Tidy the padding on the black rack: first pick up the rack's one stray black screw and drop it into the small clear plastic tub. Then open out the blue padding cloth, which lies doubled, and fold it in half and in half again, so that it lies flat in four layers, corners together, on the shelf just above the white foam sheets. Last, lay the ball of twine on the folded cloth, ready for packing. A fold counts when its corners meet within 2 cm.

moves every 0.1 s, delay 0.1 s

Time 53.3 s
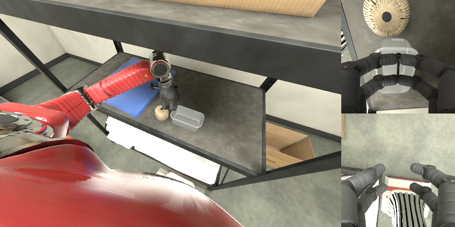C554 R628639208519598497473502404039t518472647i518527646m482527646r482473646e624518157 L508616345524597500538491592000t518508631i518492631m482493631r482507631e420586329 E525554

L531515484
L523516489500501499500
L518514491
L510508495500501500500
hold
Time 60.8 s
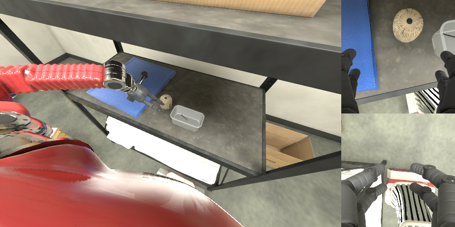C554 R620642214508600501466503406039t518472647i518527646m482527646r482473646e627522160 L472612354531589534580495440126t518574646i518426647m482426647r482574647e375550314 E525554

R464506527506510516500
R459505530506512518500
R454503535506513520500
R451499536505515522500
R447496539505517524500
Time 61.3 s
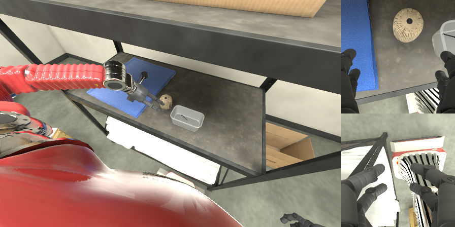C554 R598645230478597513446499416039t518472647i518527646m482527646r482473646e633532169 L472613354531589534580495440126t518574646i518426647m482426647r482574647e375550314 E525554

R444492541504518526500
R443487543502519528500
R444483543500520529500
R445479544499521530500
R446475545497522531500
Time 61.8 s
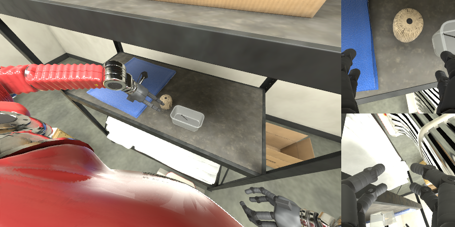C554 R568639253442576531427469439039t518472647i518527646m482527646r482473646e638546182 L472613354531589534580495440126t518574646i518426647m482426647r482574647e375550314 E525554

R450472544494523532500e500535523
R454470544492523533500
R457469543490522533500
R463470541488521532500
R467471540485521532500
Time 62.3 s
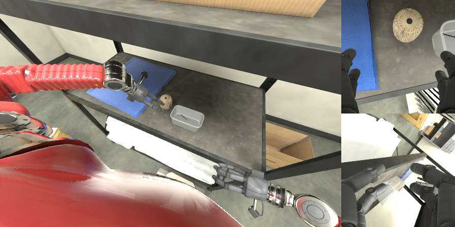C554 R543623278424541551441423475039t518472647i518527646m482527646r482473646e637565194 L472613354531589534580495440126t518574646i518426647m482426647r482574647e375550314 E525554

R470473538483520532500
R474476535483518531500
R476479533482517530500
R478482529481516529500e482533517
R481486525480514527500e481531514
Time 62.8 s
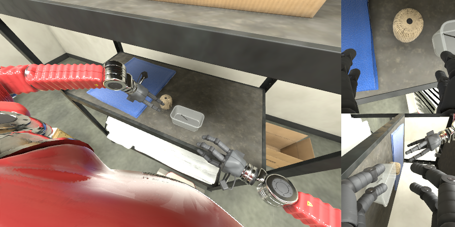C554 R529610298429517568493402518039t518472647i518527646m482527646r482473646e630582207 L472613354531589534580495440126t518574646i518426647m482426647r482574647e375550314 E525554

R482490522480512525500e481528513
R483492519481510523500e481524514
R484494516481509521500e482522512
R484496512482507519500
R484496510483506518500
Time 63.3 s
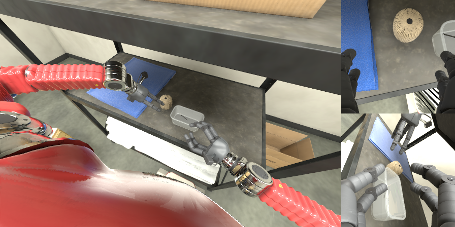C554 R520606309436514576540422548039t518472647i518527646m482527646r482473646e620595214 L472613354531589534580495440126t518574646i518426647m482426647r482574647e375550314 E525554

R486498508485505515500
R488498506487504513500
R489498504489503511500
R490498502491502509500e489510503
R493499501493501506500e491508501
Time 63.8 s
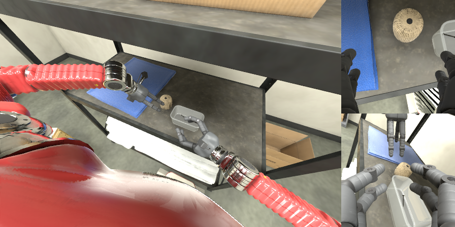C554 R513605313438517577561449561039t518472647i518527646m482527646r482473646e614601218 L472613354531589534580495440126t518574646i518426647m482426647r482574647e375550314 E525554

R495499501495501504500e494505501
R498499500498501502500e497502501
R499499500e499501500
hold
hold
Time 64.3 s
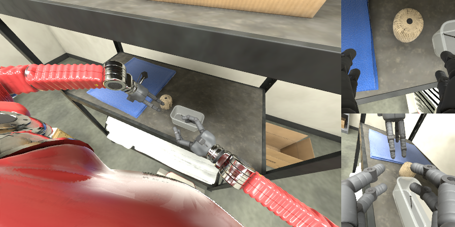C554 R511605313438518576565456563039t518472647i518527646m482527646r482473646e612602218 L472613354531589534580495440126t518574646i518426647m482426647r482574647e375550314 E525554

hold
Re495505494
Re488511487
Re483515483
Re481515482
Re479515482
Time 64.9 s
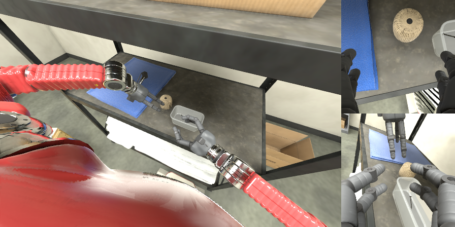C554 R511605313438518576564456563039t518472647i518527646m482527646r482473646e606607212 L472613354531589534580495440126t518574646i518426647m482426647r482574647e375550314 E525554

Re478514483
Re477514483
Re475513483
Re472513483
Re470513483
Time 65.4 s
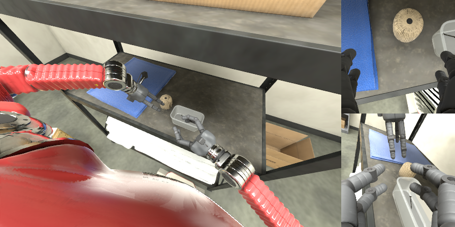C554 R511605313438518576564456563039t518472647i518527646m482527646r482473646e594614204 L472613354531589534580495440126t518574646i518426647m482426647r482574647e375550314 E525554

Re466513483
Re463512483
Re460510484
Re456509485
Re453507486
